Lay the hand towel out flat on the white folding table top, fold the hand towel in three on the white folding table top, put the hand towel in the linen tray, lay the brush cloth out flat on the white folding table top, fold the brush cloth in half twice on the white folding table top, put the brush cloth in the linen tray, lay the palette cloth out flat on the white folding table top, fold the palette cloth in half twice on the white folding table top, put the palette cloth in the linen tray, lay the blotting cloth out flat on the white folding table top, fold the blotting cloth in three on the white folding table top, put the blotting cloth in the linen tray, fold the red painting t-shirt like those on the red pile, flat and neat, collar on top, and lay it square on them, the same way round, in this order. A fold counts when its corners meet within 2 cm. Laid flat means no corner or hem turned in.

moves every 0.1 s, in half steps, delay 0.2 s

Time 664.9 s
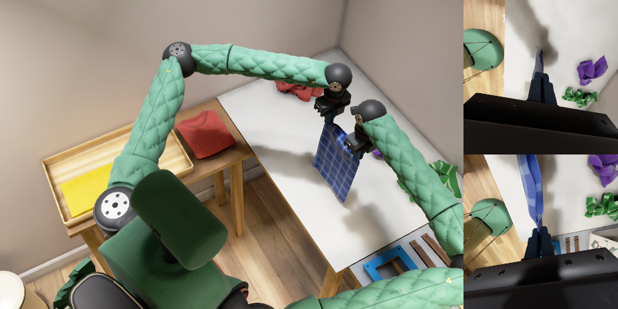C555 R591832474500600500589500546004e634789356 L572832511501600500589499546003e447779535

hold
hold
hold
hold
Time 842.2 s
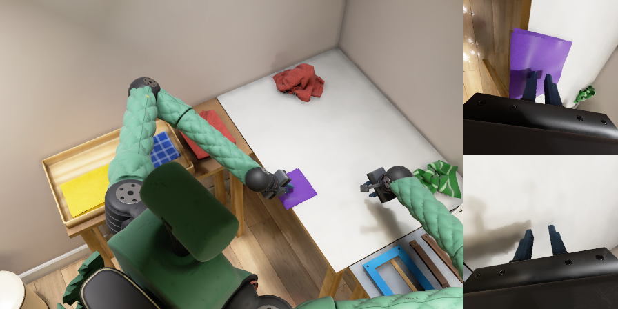C555 R610885475481591537458458580030e644791338 L541903489557577529568436536015e411822540

L483470491501502502500
L475468485501504504518e491474505
L465476481501504502500
L455490476501504502515
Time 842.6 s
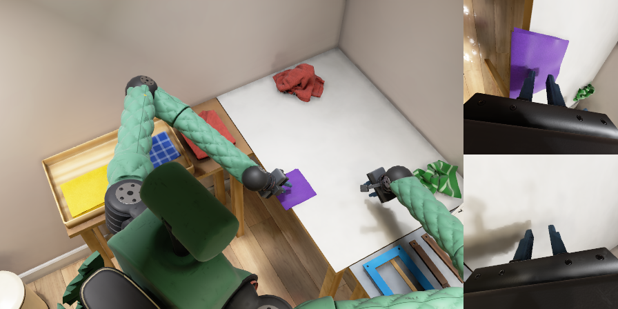C555 R610885475481591537458458580030e644791338 L538899488557577529569436535032e409821540

L451506475
L458518479500500500515
L476532489e493518496
L498542499500500500506
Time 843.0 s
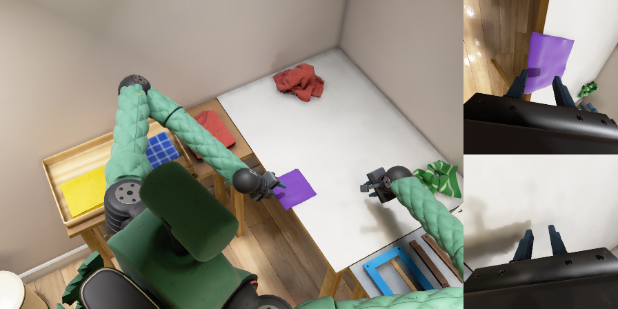C555 R610885475481591538458458580030e644790338 L529898483556578528570437533058e403819540

L514540506
L524528510
L529516514
L532508515
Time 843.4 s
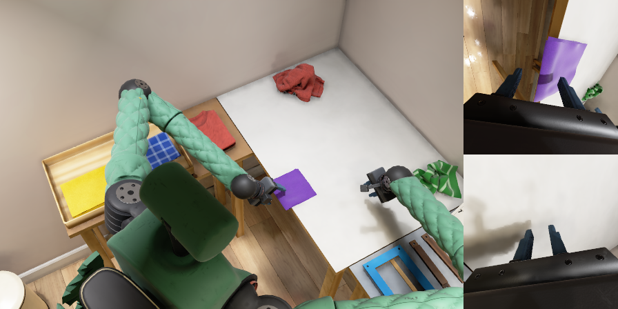C555 R610885475481591537458458580030e644791338 L530906483556578528570437533070e403823539

L530500516e531494505
L528496517500500500492
L516488510
L500480500500500500480
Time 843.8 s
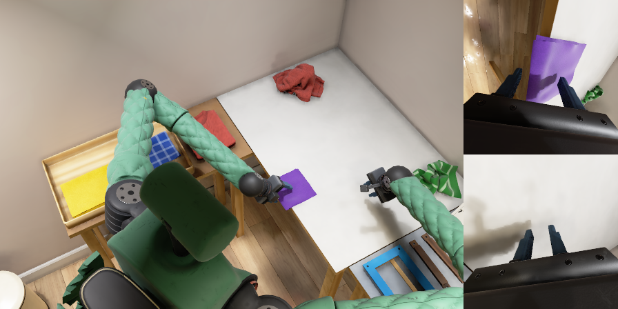C555 R610885475481591537458458580030e644791338 L536908487556578528570437533070e408824539

L489478493
L487480491500500500486
L490480495
L493478498
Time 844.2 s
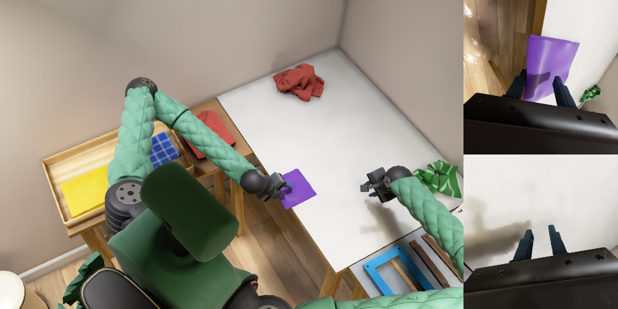C555 R610885475481591537458458580030e644791338 L537905487556578528570437534040e408822540

hold
L498492499
hold
hold
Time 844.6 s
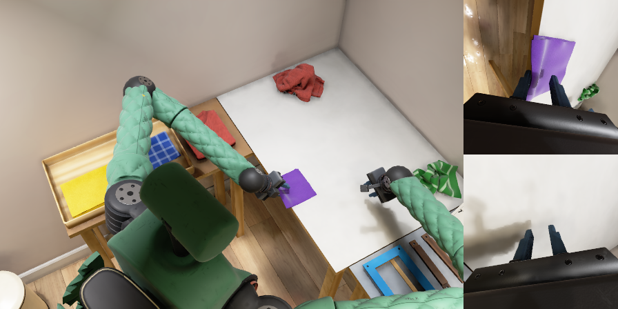C555 R610885475481591537458458580030e644791338 L536902487556578528570437534036e407821540

L497498497500500500493
L495500497500500500486
L495502497
L494502495500500500493
L494502495
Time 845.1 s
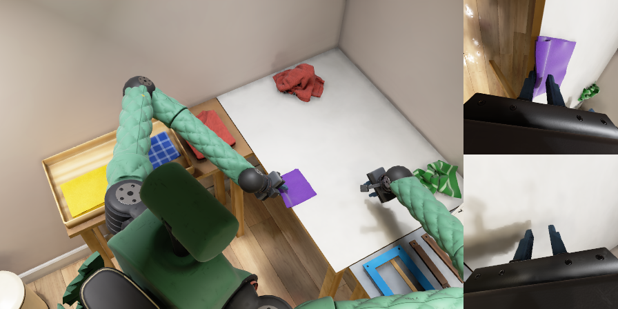C555 R610885475481591537458458580030e644791338 L535902487556578528570437534022e407821540

L494502495500500500494
L494502495
L494500495500500500495
L494500495
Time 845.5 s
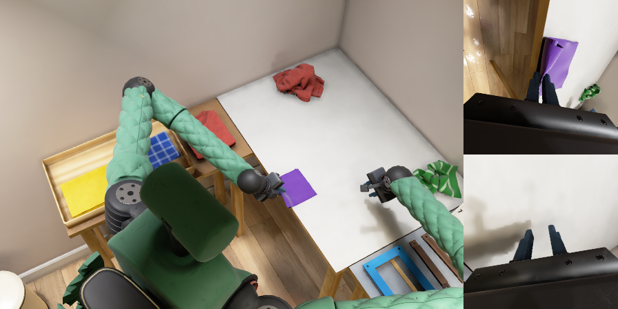C555 R610885475481591537458458580030e644791338 L534903486556578528570437534007e406822540

L495500497
L495500497e504496501
hold
hold
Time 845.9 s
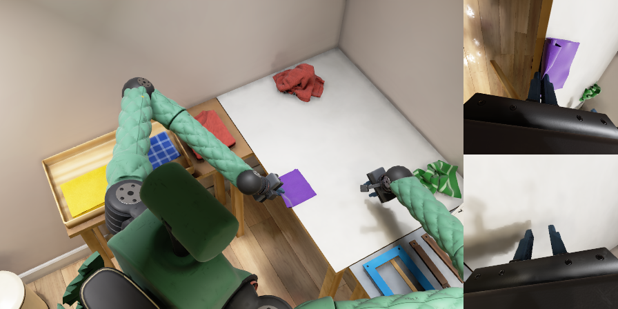C555 R610885475481591537458458580030e644791338 L534904486556578528570437534004e405822540

hold
hold
L502482501497498505500
L509466503493496512500
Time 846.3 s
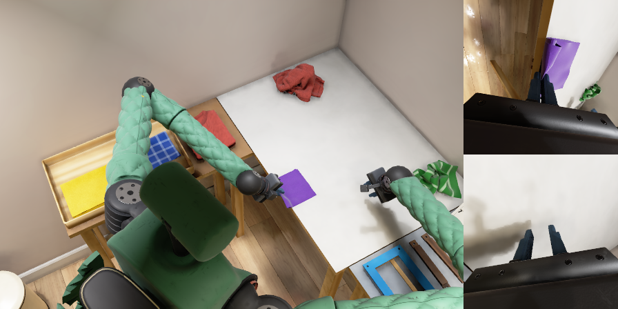C555 R610885475481591537458458580030e644791338 L533904485556578528570437534004e406822540

L514456506493496517500
L512454507491496519500e541450511
L512452507489498520500
L512450507488498522500
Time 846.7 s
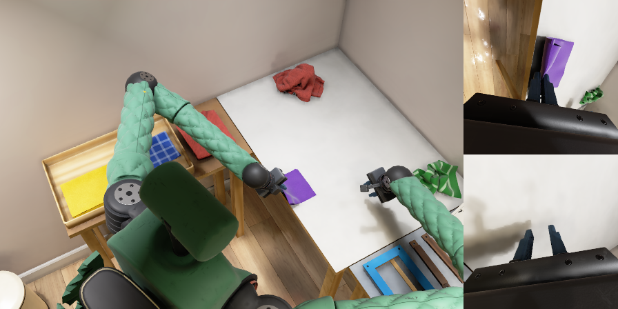C555 R610885475481591537458458580030e644790338 L536897487548584526575446538004e409816541

L511450507489500524500
L511448507489500524500
L509448508487500525500e539450503
L503448510487500525500
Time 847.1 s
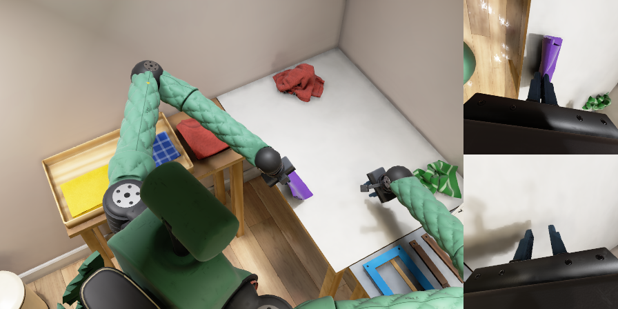C555 R610885475481591537458458580030e644790338 L538887489533592518582462542004e416805543

L496446507487500525500
L487448506487496525500
L475444507487490521500
L463444509489484518500e491470498
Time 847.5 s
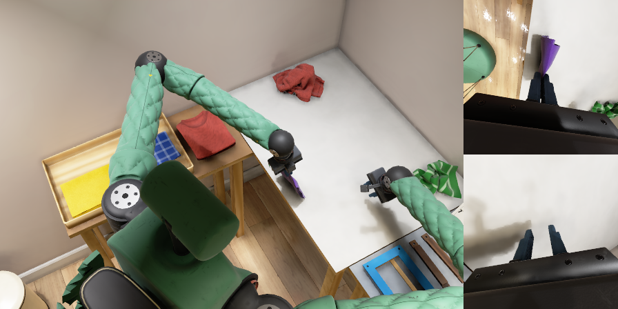C555 R610885475481591537458458580030e644790338 L539877490516598509587481546004e421795543

L449444511490480516500
L439450512492478515500
L429458519494476508500
L421470524499474502500
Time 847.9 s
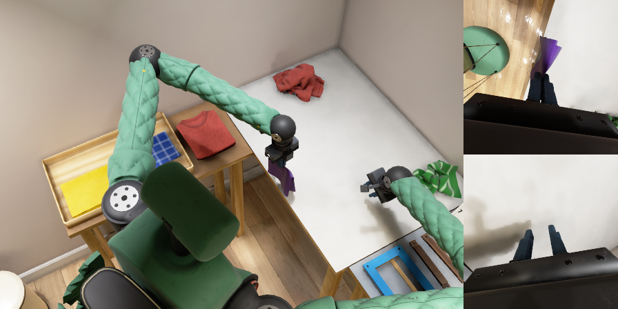C555 R610885475481591537458458580030e644791338 L531866493503600502582496557004e418788543

L413480524501472502500e412496491
L413486524501472502500
L413486524500472500500
L413484524500472500500
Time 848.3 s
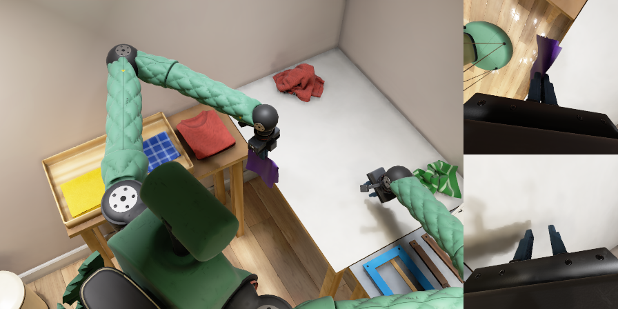C555 R610885475481591538458458580030e644791338 L514860497500600501570499572004e400786542

L415484523501472502500e411502477
L415484523501472502500
L419484522500472500500
L416486521500472500500
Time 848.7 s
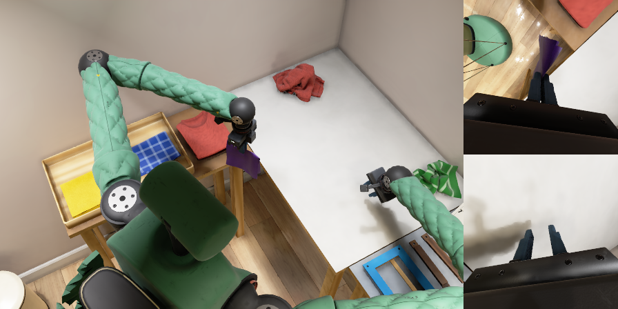C555 R610885475481591537458458580030e644790338 L496857503500600501553499584004e378786537

L415482523500470500500
L417484523501472502500
L419490529501472502500
L420494532500474500500
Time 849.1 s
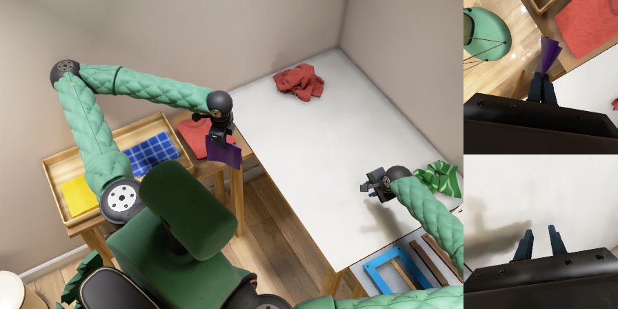C555 R609885476481591537458458580030e644790338 L478854508500600501534499594004e356788528

L419498535500474500500
L417498537501474502500
L418498539501474502500
L420500539500476500500e440520445
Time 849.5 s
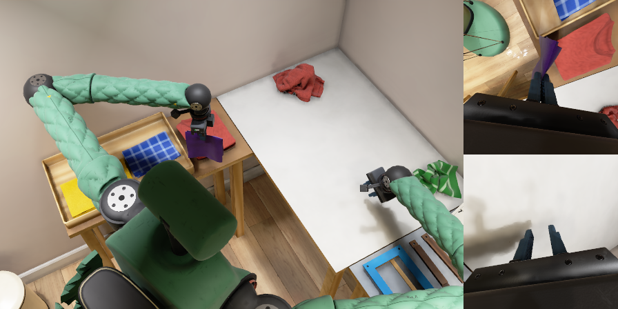C555 R609885476481591537458458580030e644790338 L461854516500600501516499599004e337791515

L418502539500476500500
L418502539501474502500
Re501504510 L420500541501474502500e455514449
L421502543500476500500
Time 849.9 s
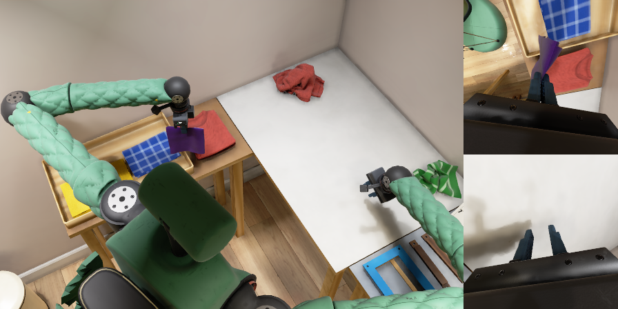C555 R609885476481591537458458580030e644791338 L443855525500600500497500600004e321795501

L419500543502474499500
L417502542502474501500e467512452
L422506538501476502500
L426508539500476500500
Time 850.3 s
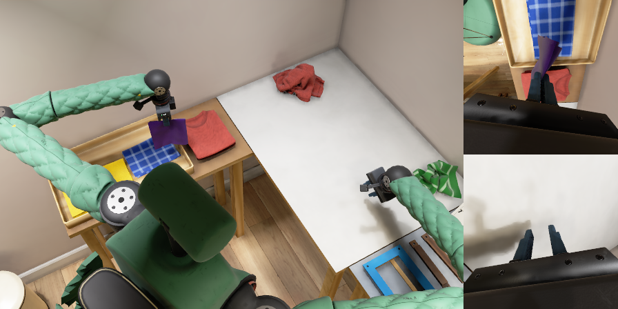C555 R609885476481591537458458580030e644791338 L426856534499600500478499598004e310798488

L429512536500478500500
L436514532501482502500e484508475
L447518526501486502500
L454524526502488499500
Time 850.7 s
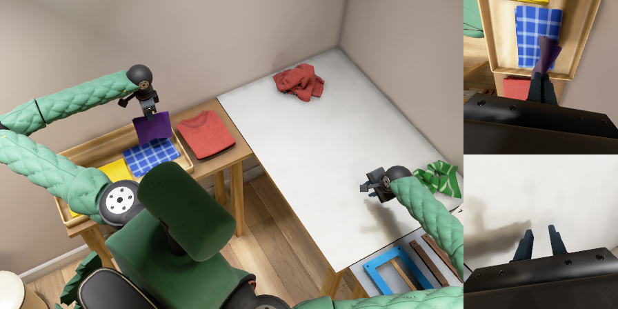C555 R609885476481591537458458580030e644791338 L410858543499600500463500593004e303800477

L459526523502490499500
L462528520500492500500
L476516511
hold
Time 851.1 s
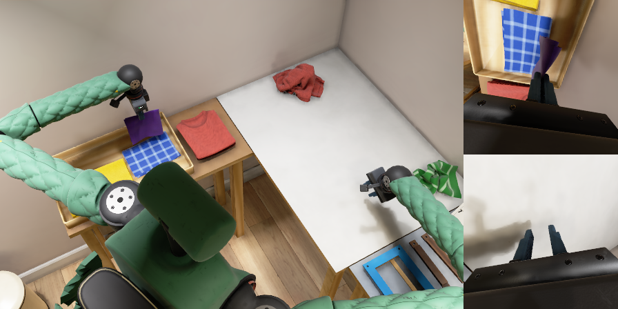C555 R610885476481591537458458580030e644791338 L400864549499600500455500589004e300801472

L499496498
hold
hold
hold
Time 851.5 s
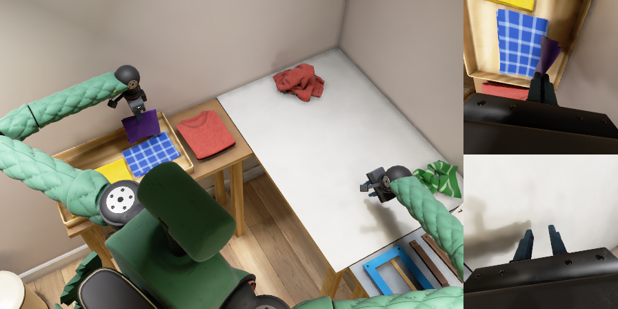C555 R610885476481591537458458580030e644791338 L398866550499600500454500589004e300801471

L501496496
L503496495
hold
hold
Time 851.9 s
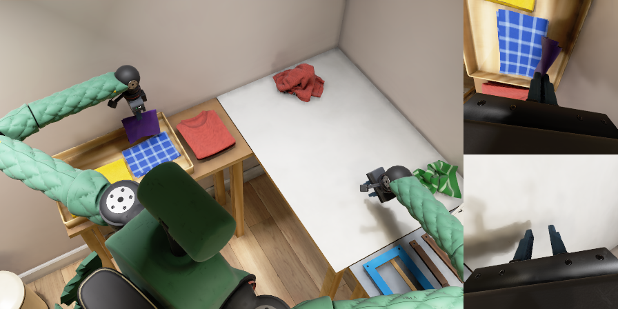C555 R609885476481591537458458580030e644791338 L398866550499600500454500589004e300801471

hold
hold
hold
hold
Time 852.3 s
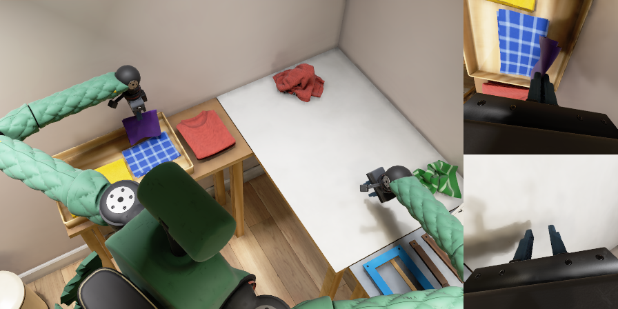C555 R610885476481591537458458580030e644791338 L399866550499600500454500589004e300801472

hold
hold
hold
hold
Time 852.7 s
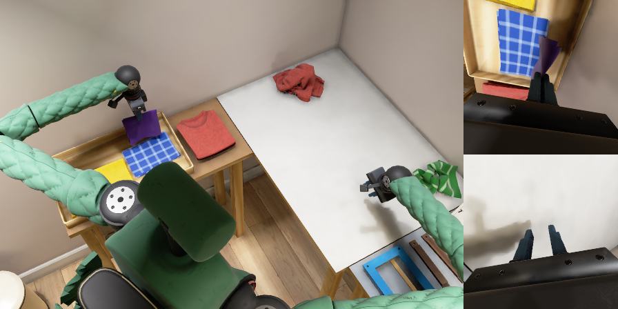C555 R610885476481591537458458580030e644791338 L399866550499600500454500589004e300801472

hold
hold
hold
hold
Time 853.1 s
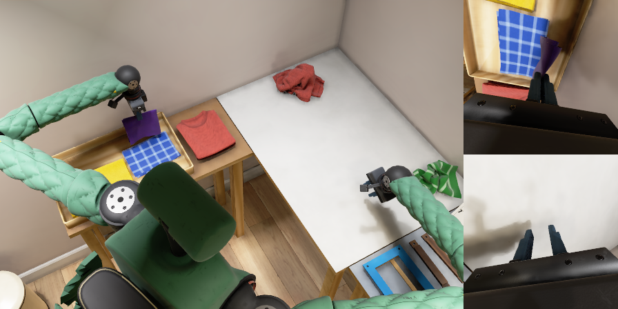C555 R610885476481591537458458580030e644791338 L399866550499600500454500589004e300801472

hold
L503508491502498501500e505502511
L508522485
L511526480507500504500
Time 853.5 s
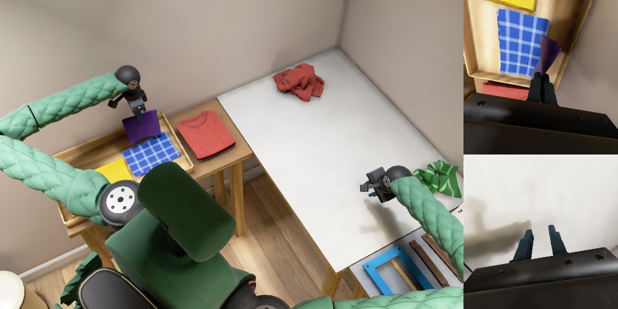C555 R610885476481591537458458580030e644791338 L399866550499600500454500589004e300801472

L512522478510500505500
L511518474512500507500
L510518472514500506500
L510518472514500506500e504500507
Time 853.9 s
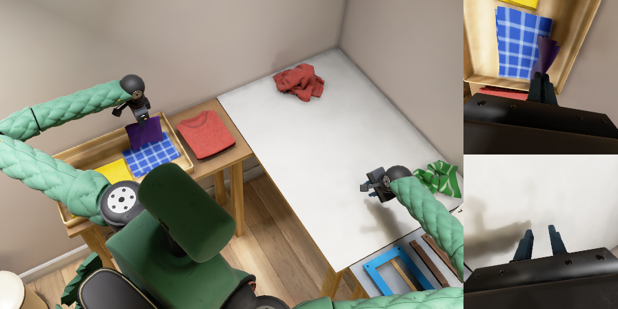C555 R610885476481591537458458580030e644791338 L401872546496600505454493588004e300800472

L512518471515500508500
L513516473515500508500
L513518473515500508500
L513520473515500508500
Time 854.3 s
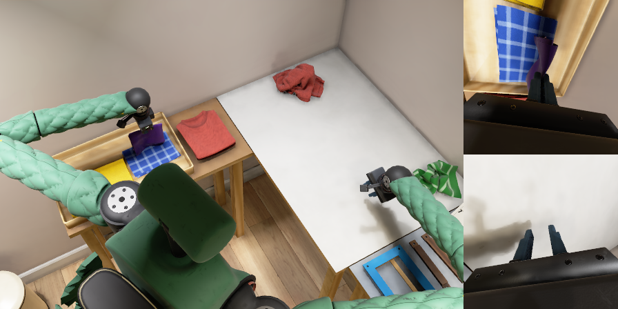C555 R609885475481591537458458580030e644791338 L403876540490598516455481587004e299800471

L513520473515500508500
L511520476514500506500
L512520478514500506500
L512520478515500508500e518500532
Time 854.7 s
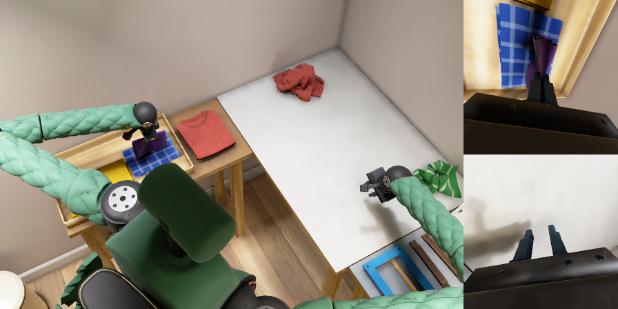C555 R610885476481591537458458580030e644791338 L406881535485595526456470585004e301799473

L510522478515500508500
L510520478514500506500
L511522476512500507500
L512520478512500507500
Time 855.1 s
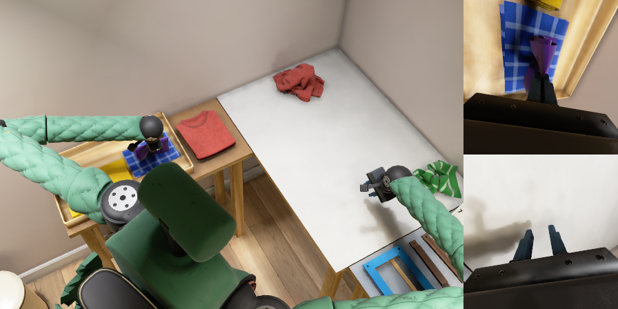C555 R610885476481591537458458580030e644791338 L408887531480591536458459581004e303798477

L511522476512500507500
L512522478512500505500
L510524476512500505500
L510522476510500505500
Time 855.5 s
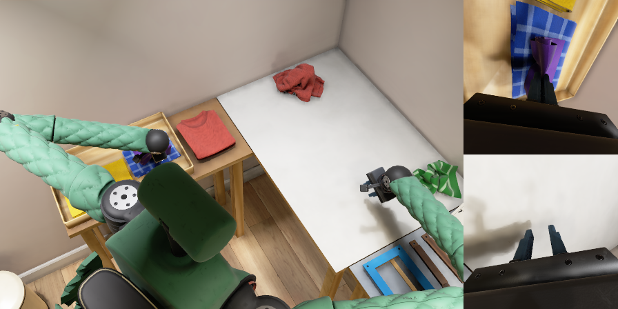C555 R610885476481591537458458580030e644791338 L411892527476586545460449577004e307798484

L510520478510500505500
L506512486
L502504493
hold
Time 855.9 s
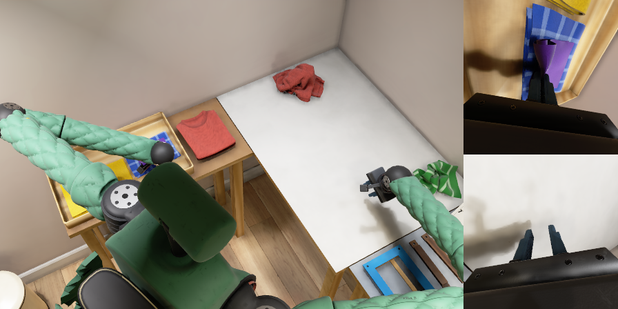C555 R610885476481591537458458580030e644791338 L413897523473582551462443573004e313798492

hold
L502496491501500502500
L506496484
L509496481
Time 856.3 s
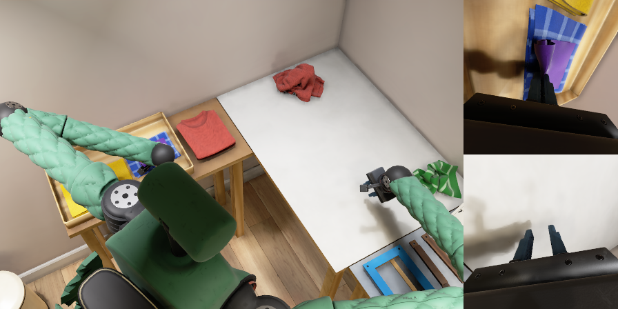C555 R609885476481591537458458580030e644791338 L413897522473582551462442573004e314798493

L509496481
L509498481
L507498483
L503496489
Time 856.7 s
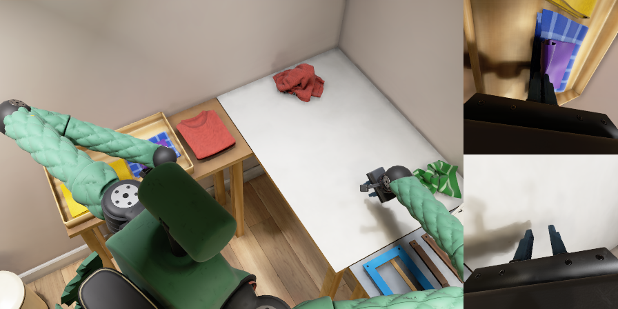C555 R610885476481591537458458580030e644791338 L415897519472582551463442572004e316798495

hold
hold
hold
L499500502500500500514
L499502504500500500511
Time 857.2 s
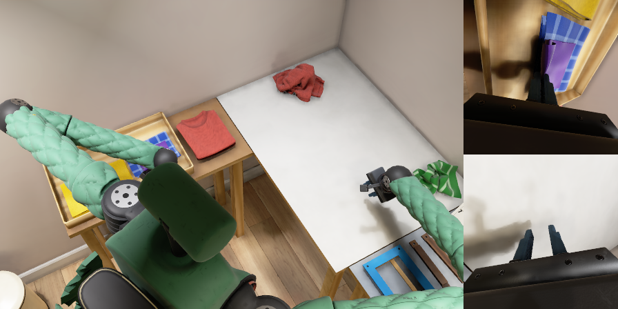C555 R609885476481591537458458580030e644791338 L415897517472582551463442573004e317798496

L499502502
L498500501
hold
L501494498
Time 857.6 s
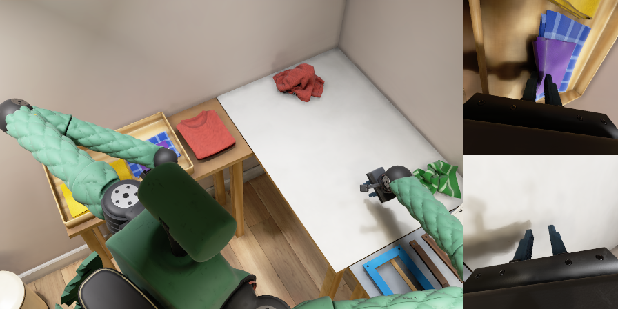C555 R610885476481591537458458580030e644791338 L415898518472582551463442573015e317798496

L503488491
L507482483
L510482484
L507488489
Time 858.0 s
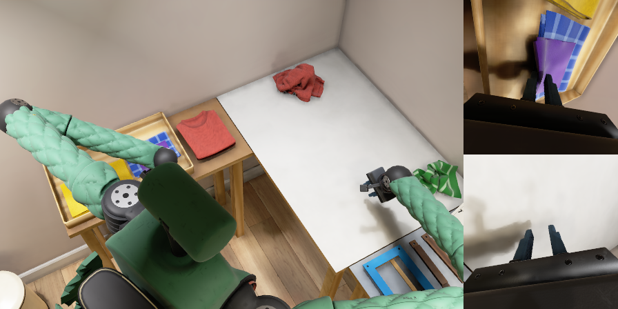C555 R609885476481591537458458580030e644791338 L416897517473582551463442573015e317798496

L503494495
hold
L499496498
hold
L501496496
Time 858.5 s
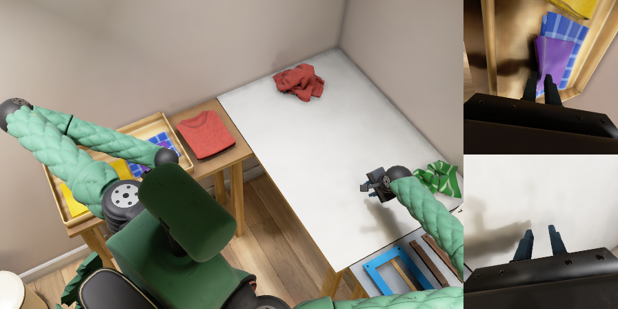C555 R609885476481591537458458580030e644791338 L417895516472582551463442573015e317798497

L504496493493500496500
L509496487485498492500
L510494484482498489500
L509492483482500489500
L509490483483502491500
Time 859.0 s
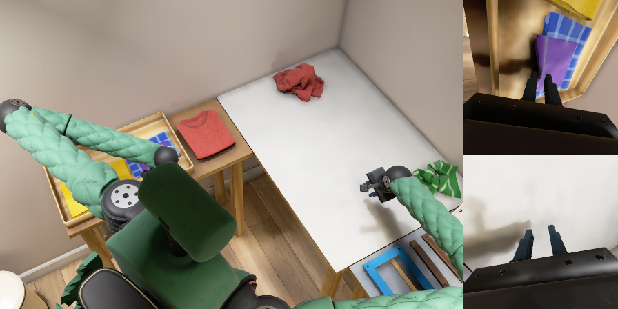C555 R610885476481591537458458580030e644791338 L418895515474585546461447575015e316798496

L510486484483502491500
L511482486483502491500
L511478486481504491500
L511472486481506491500
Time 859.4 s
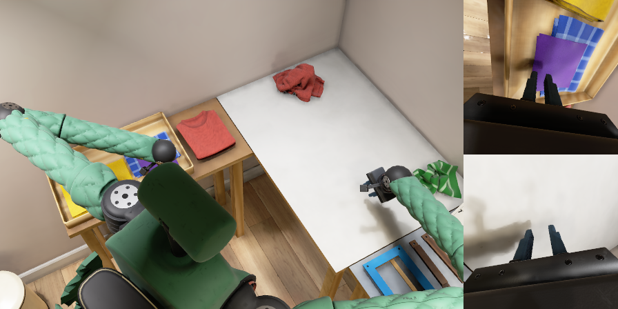C555 R610885476481591537458458580030e644791338 L420894512481592535458461582015e312797491

L511468488483506491505
L514466490483508493500e495508491
L515464493483510493500
L515460495483510493500
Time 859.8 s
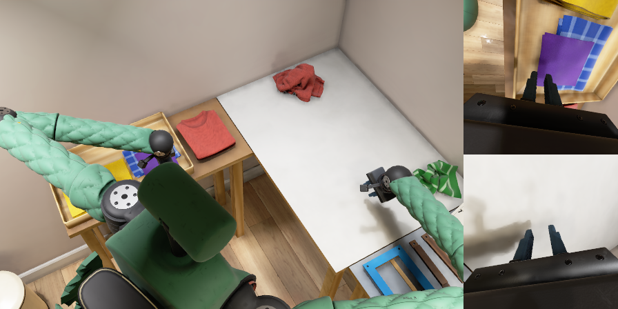C555 R610885476481591537458458580030e644791338 L422888510489597522459475588018e308797486

L515458495484512494500
L517458495486512494500
L517460495486510494500
L509474495491506497500
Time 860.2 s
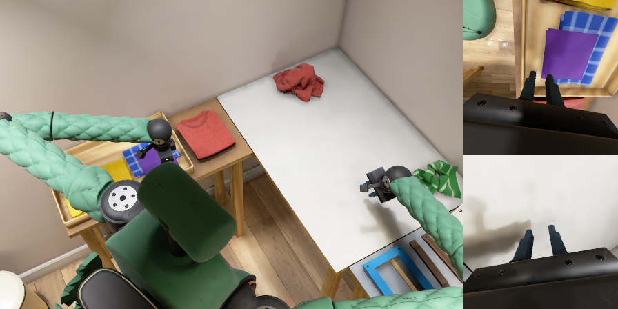C555 R610885476481591537458458580030e644791338 L425881509495599511465488593020e307798483

L503488497
hold
hold
hold
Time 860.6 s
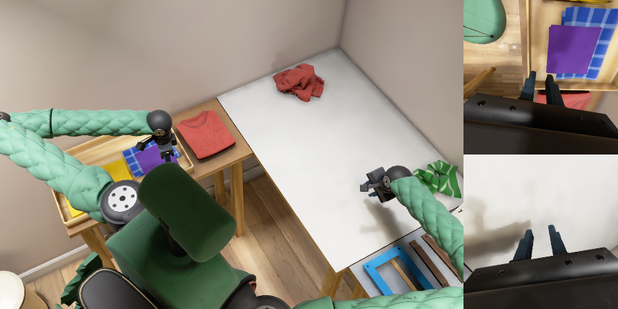C555 R609885476481591537458458580030e644791338 L427876508498600504469495595020e306798483

hold
L499498498
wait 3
R509490487500514500500 L534480494498512499504
R516484476498528499500 L568462490498524499503
R521484473498534499500 L585454491498528501500
R520484471496534499504 L587454491498528501500
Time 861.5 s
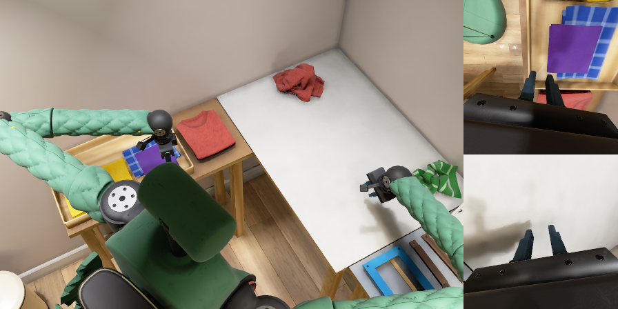C555 R610884475482591538461458582030e644790337 L430875508498600503473496596020e308798486

R520484471496534499500 L585454491498528499500
R517482472498534499500e499482490 L583456490498528499500
R519484473498534499500 L582458488499528498500e589480582
R520484475498534499500 L586462487499528498503
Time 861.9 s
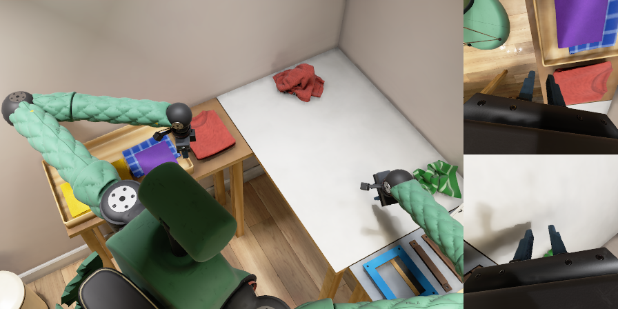C555 R614881470492592538482461590031e645787332 L448866507499600502493498600023e323795503

R518490478500530500500 L588470488501526498500
R517496480500526500500 L590482487503526497500e602480569
R516494485502524499500 L596486486505526494500
R515494487503524497503 L598490485506524492500
